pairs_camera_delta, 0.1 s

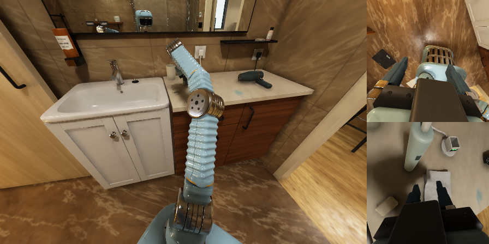R 42 -262 746, 34 26 90, 88 -43 -21, 41. L -492 229 157, 0 78 62, 52 -53 66, 94. Camera 1170, 0 -78 -63

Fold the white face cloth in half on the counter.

R: position x=+3 y=+3 z=-26 rotation rx=-2.1 ry=-3.4 rz=+5.0 grip=+6 | L: position x=+0 y=+0 z=+0 rotation rx=+0.1 ry=+0.0 rz=+0.0
